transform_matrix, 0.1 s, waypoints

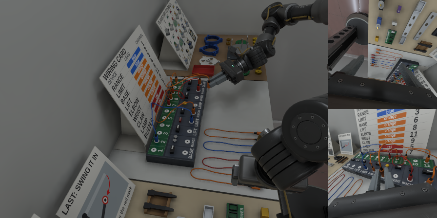R 536 -161 125, 81 47 -35, 50 -86 0, 12. L 380 392 244, 0 -42 -91, 100 0 0, 100. Base. Camera 469 762 739, 23 -75 -63, -97 -23 -8
right matrix: 0.300 0.505 0.810 0.536 0.176 -0.863 0.473 -0.161 0.938 0.001 -0.348 0.125; gripper: 0.012
left matrix: -0.002 1.000 0.001 0.380 0.906 0.002 -0.422 0.392 -0.422 0.000 -0.906 0.244; gripper: 0.100
base: 0.000 0.000 0.000

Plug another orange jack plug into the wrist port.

right matrix: 0.299 0.505 0.809 0.537 0.178 -0.863 0.473 -0.160 0.937 0.002 -0.348 0.124; gripper: 0.000
left matrix: -0.004 1.000 -0.001 0.379 0.908 0.003 -0.418 0.392 -0.418 -0.003 -0.908 0.244
base: 0.000 0.000 -0.001
